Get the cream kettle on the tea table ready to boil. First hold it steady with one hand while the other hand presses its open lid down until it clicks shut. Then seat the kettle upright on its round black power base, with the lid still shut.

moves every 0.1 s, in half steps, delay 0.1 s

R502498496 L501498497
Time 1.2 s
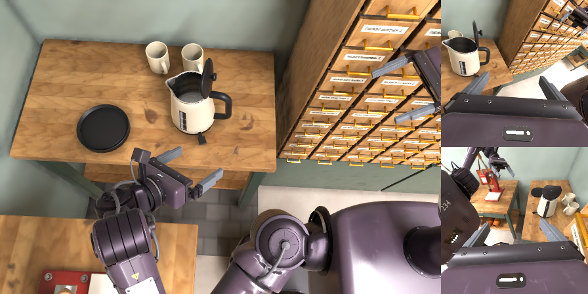C568 R597651341415549479479506598110e706653307 L497670309563548561577466446110e488673210

R502504496 L501504497
R501518497e500518500 L502518496e500520500
R501536497e498538501 L502534496e498540501
R502546499e498548501 L502544499e498548501
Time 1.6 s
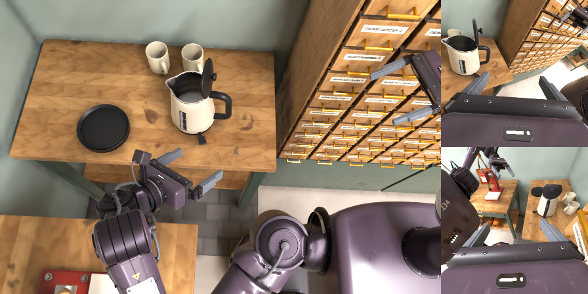C568 R597654341415549479479506598110e706654307 L497673309563548561577466446110e488674210

R502548499e500548500 L502548499e500546500
R502546496e500546500 L501546497e500546500
R502534496e498540501 L502534496e498542504
R502518496e498524504 L502518496e498528504
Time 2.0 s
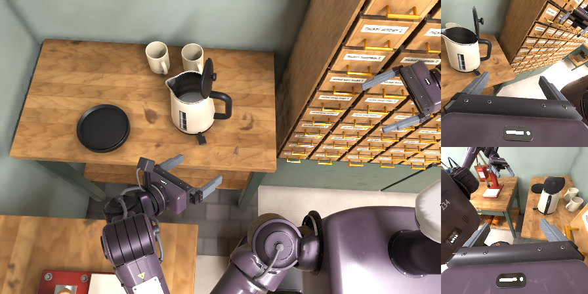C568 R597665341415549479479506598110e706665307 L496683309563548561577466446110e488684209

Re498506501 Le497508502
hold
hold
R492504498502502499460 L504498511500502500460e493490504
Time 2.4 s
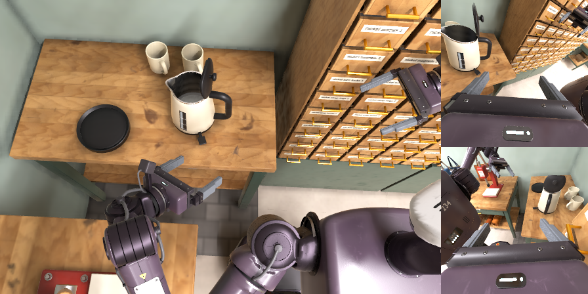C568 R597666341415549479479506598110e706668307 L497685309563548561577466446110e487688210

R479512500501506495460 L505500529500504500460e489482509
R454526504501512490460 L508504562502506499460
R426542508501518486500 L511506591501506497460
R405554511503524485500 L514510600499502498460
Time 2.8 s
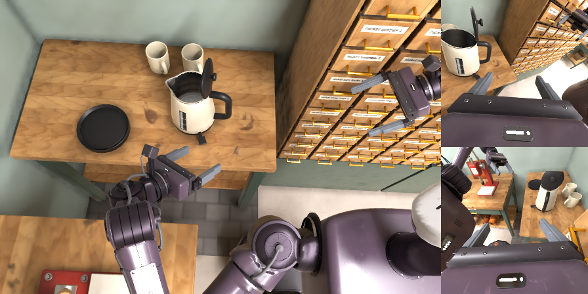C568 R590670342417554485486506599109e704667310 L498685319566547558575466443087e483685213

R396560512504528484460 L516514595497496499460
R397562509505530485469 L518512582497490499460
R399560510506532490500 L519512572497486502460e471502549
R400562514505534493500 L520510567496484505463e473496548
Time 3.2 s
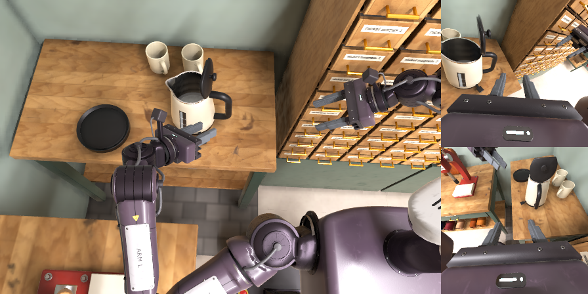C568 R567684345423563503507504600056e690666322 L501688340564548559576463447029e472683226

R399562522506536494500 L519510565494484506500e474490550
R401564532505536497500 L518510563494482506500
R407564543505536501500 L517506562494480510500
R414564555505536504500 L522504557494480513500
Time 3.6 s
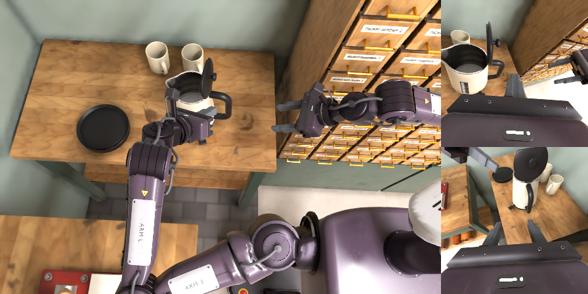C568 R544698351429566524532501595056e669666332 L505691355555554564584464458000e466681237

R424564565505536504500 L523504551495480515500
R437560571502532503500 L521502548496480516500
R447554568502526503500 L520502542496482516500
R463540552502518503500 L516502528498488513500
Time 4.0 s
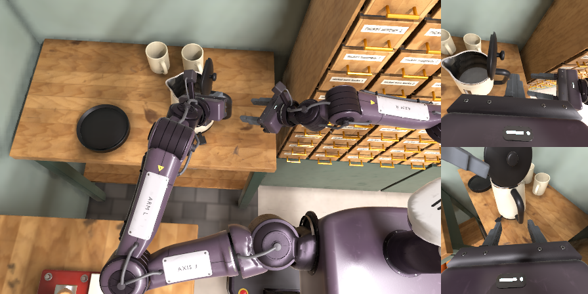C568 R528712366436564542554500584056e650671336 L509692366539562568592473473000e462676250

R480524530502510503500 L511500515500492507500
R494510513
L503498498
hold
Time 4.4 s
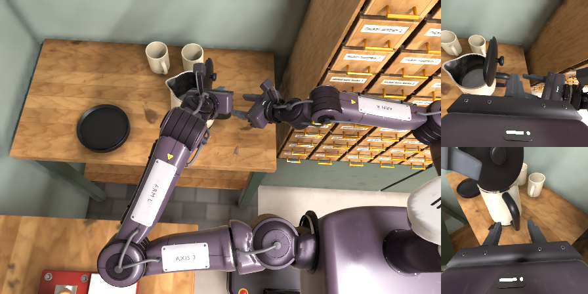C568 R523717372438563547560500580056e643674335 L510693370532564569595477478000e460673257

hold
hold
hold
R505496497 L504496495
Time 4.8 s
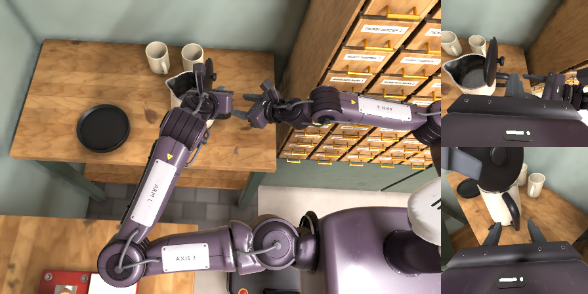C568 R523717372437563547559500580056e643674335 L510693370532564569595477478000e460673258

hold
hold
L502498496
R501498497
hold
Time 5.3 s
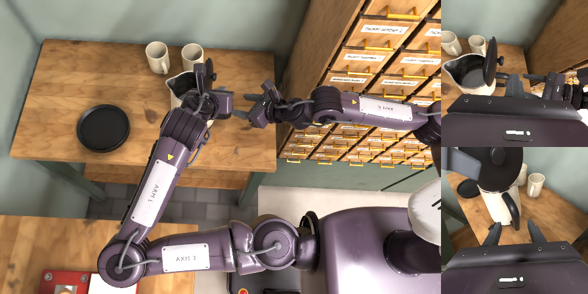C568 R524717372437563547560500580056e643674335 L510693370532564569595477477000e460673257

R498504501 L503498498499500503500
R489514509 L503498501
R478526518 L502500503499498503500
R470534524 L500502504502496503500
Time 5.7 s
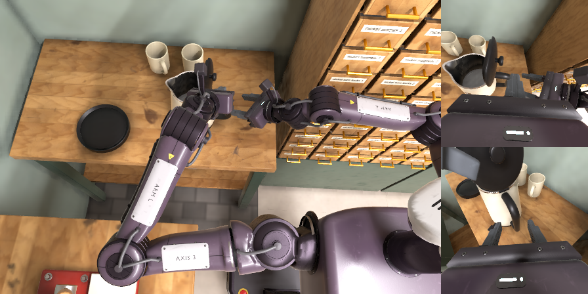C568 R522718373437563547559500580056e642675335 L511693370532565569595478478000e460673258

R467536524 L500500504502496503500
R472530519 L501500502500496504500
R480520514 L503498501
R489512509
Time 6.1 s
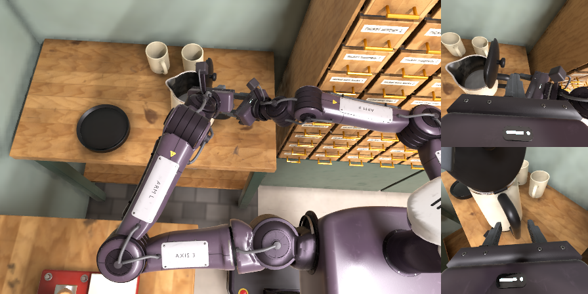C568 R515726378437563546559500580056e634678334 L510693371528565570596480480000e460673260

R495506503 L502498499
R499502498
hold
hold
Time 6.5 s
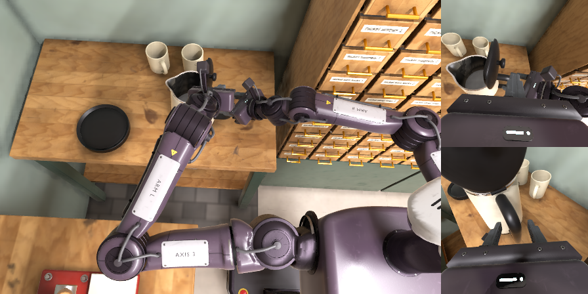C568 R513728380437563547559500580056e632678334 L510693372527566570596481480000e460672260

hold
R502498499500500500460 L498500501501498502500
R502498499500500500460 L496504505500496504500
R501498497500500500460 L497504506500496504500
R501498497500500500460 L497502506502496503500
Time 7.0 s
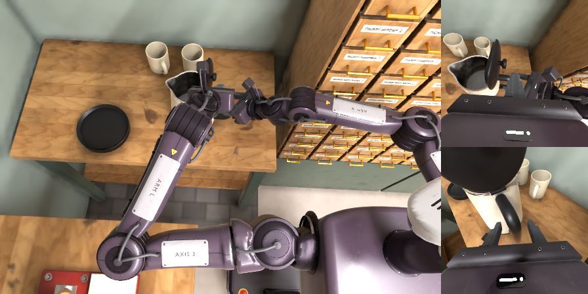C568 R513728380437563547559500580052e631678333 L509694372525566571597482482000e460672261

R501498497500502500463
hold
L501498497
hold
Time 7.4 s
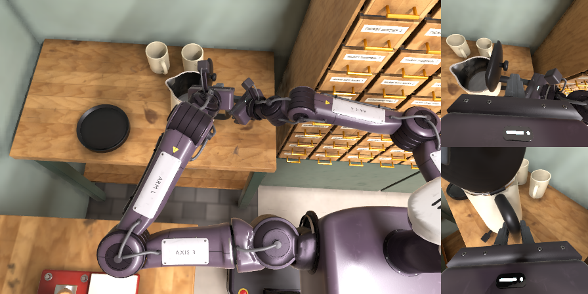C568 R513728380438563547560499580024e631678333 L509694374523566572597484483000e460672262

R502498496
hold
hold
hold
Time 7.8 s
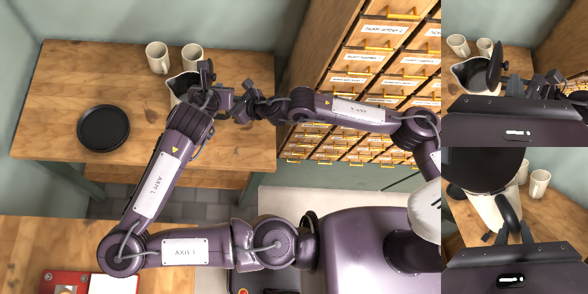C568 R513728380438563547560499580024e631678333 L509695374523566572597484483000e460672262

hold
hold
L502496496
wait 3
L490500499
L476502502
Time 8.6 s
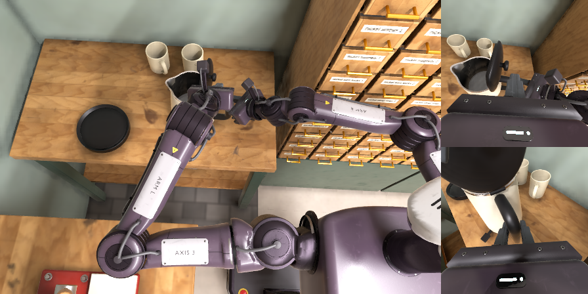C568 R513728380438563547560499580024e631678333 L508694374523566572597484483000e460672262

L453502507498500501500
L433506511497498502500
L420522517497494502500
L415542517497490502500e502506496
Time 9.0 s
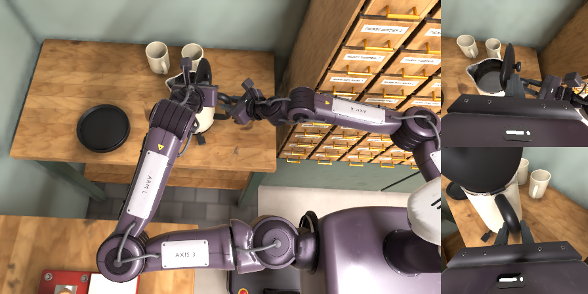C568 R513728380438563547560499580024e631678333 L496696376522567571598484485000e460672260

L429556513497490502500
L454558508497492502500
L478544501
L496522498500498500500
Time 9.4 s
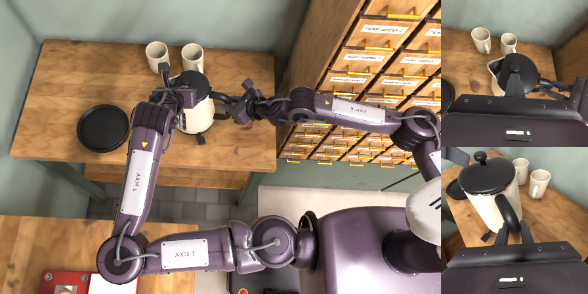C568 R513728380438563547560499580024e631679333 L482709379517570570598485491000e460673258

hold
hold
R501498497498498501532 L507492496500502500540
L512480493500506500540
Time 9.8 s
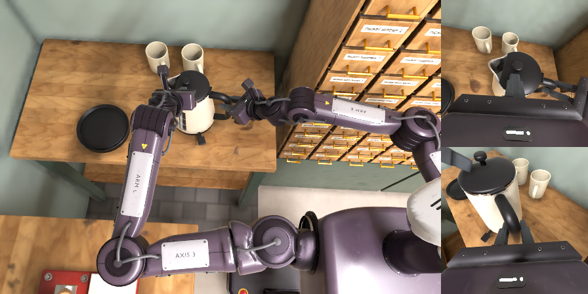C568 R513728380438563547560499580024e631679333 L482709379517569571598485491000e460673257

L523470491502508499540
R502496496 L534468487502510496540
R511488491501500502500 L542470480506510494537
R523478484 L545476469509510495500
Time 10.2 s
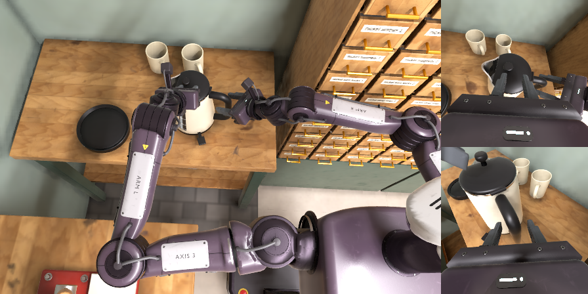C568 R513728380438563546560500580056e631679333 L487704378523567570597483485041e460673257

R538464473 L543486459513510495500e509518456
R551452464 L542494453517512493500
R555442452499496498500 L544504452518512494500
R559440442499490498500 L546518452516512495500
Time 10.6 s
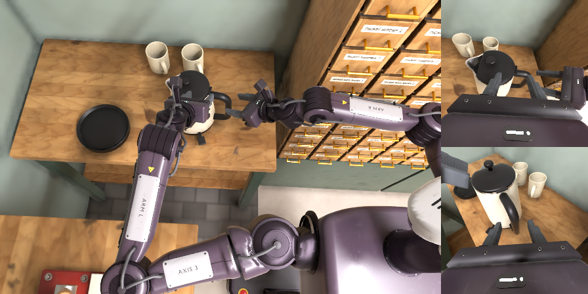C568 R522720373437562547559500580056e640676335 L496702369531559575595481475056e463676246

R559440434499484498500 L550532462515512498500
R557442430498478497500 L549544474515510503500
R555448436497474495500 L541550495516506507500e508506482
R554452446498476497500 L530550512516500512500e499508505
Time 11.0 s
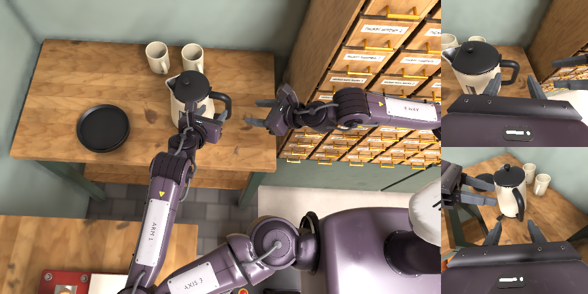C568 R534707359433564537548500588056e653671335 L506710362537550578593485466056e467679234

R544462460499480498500 L527544523515494514500
R535472473499484498500 L526534524513490514500
R521484485 L519522517509492511500
L512510509507494508500
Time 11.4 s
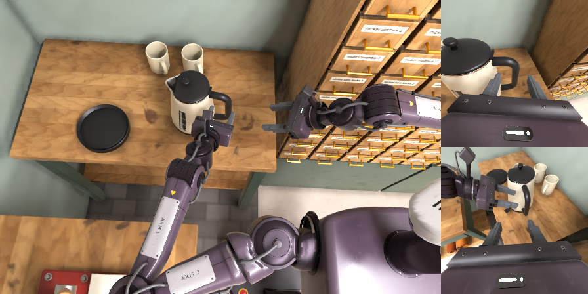C568 R543700352429565528536499593056e664668334 L512719367529545585595497469056e466679237

L506504503
hold
hold
hold
L509508516
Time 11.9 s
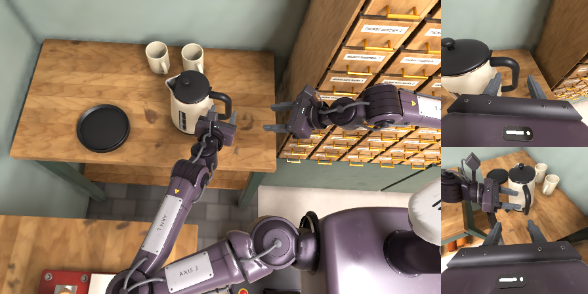C568 R543699352429565528536499593056e665667333 L513720369526544586596500471056e465679239

L514518536
L516522548
L516522548
L513516534
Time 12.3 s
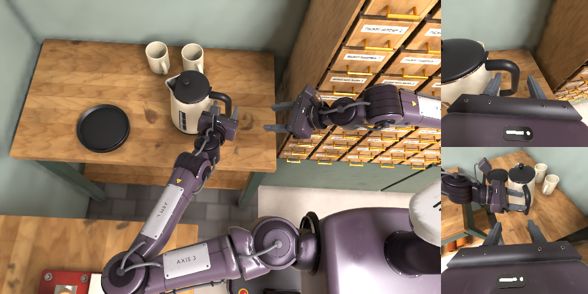C568 R543699352429565528536500593056e665667333 L515724376526544586596500471056e462677250

L508508518
L505502504
hold
hold
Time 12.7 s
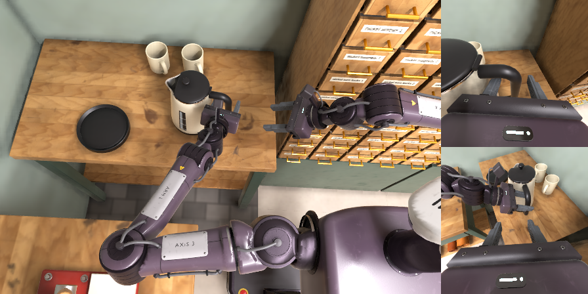C568 R543700352429565527536500593056e665667333 L517727381526544586596500471056e460676258

hold
hold
hold
hold
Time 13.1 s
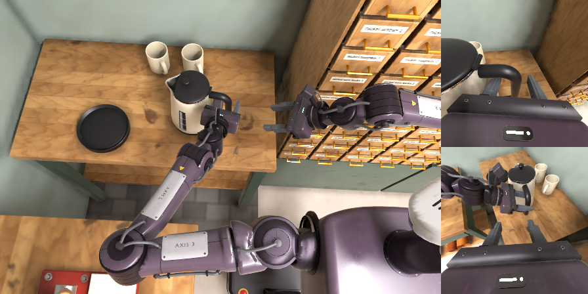C568 R543700352429565527536500593056e665667333 L517727381526544586596500471056e460676258

L502498499
hold
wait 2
L502498496500502500460
L502498496500502500460
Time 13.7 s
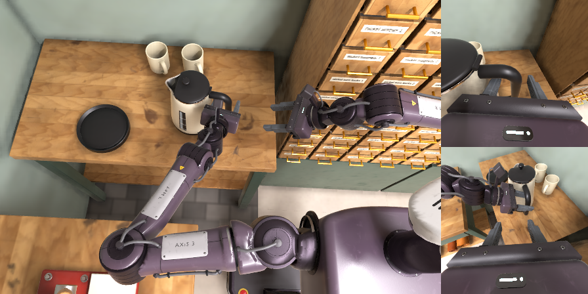C568 R543700352429565527536500593056e665667333 L517727381526544586596500471056e460676258

L502498499500500500460
L502498499500500500460
L502498496500500500464
L501496497
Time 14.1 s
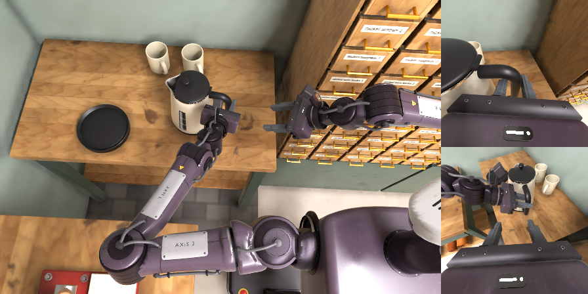C568 R543700352429565527536500593056e665667333 L517727381527544586595499470027e460676258

hold
L502496499
L503496498
hold
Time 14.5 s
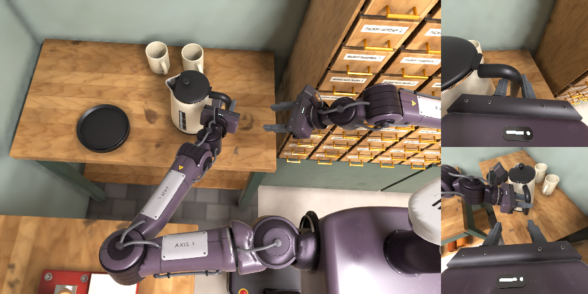C568 R543699352429565527536500593056e665667333 L517727381528544585595497470026e460676258

hold
hold
hold
hold
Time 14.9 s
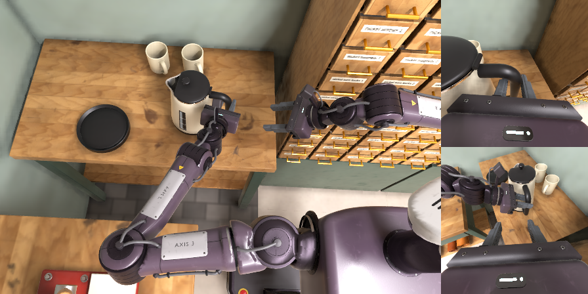C568 R543700352429565527536500593056e665667333 L517727381528544585595497470026e460676258

L503494498
hold
hold
L503478498503500510500
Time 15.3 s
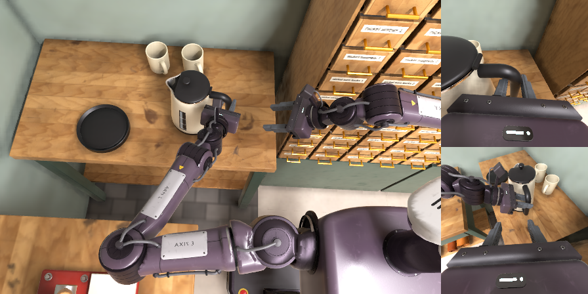C568 R542700352429565527536500593056e665667333 L517727381528544585596497471026e460676258

L501462497503500512500
L500436500505500513500e500506493
L501426497506500515500e499510491
L501432495
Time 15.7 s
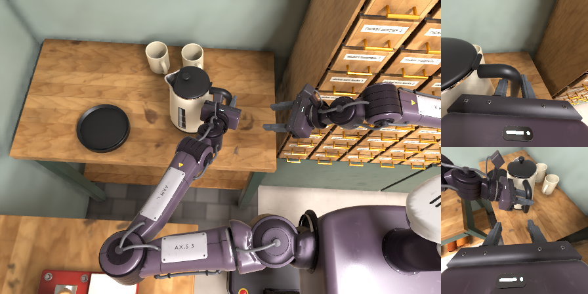C568 R542700352430565527536500593056e665668333 L517719382527545585595499470026e461676257

L500452496
L501476495
hold
L501490497
